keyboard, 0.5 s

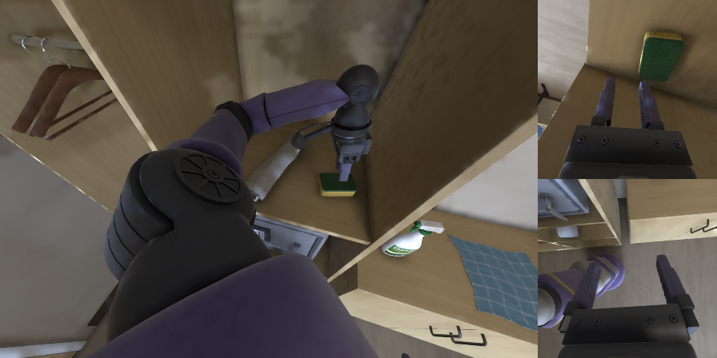R 285 456 -64, 21 78 59, 96 -6 -26, 68. L 166 306 276, 14 98 -12, 8 11 99, 28. Head 62 51. Camera 1658, 0 77 63, 100 0 0

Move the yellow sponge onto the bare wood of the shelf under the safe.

R> d1 L> d21 f40 w34 i5 q3 j6 z40
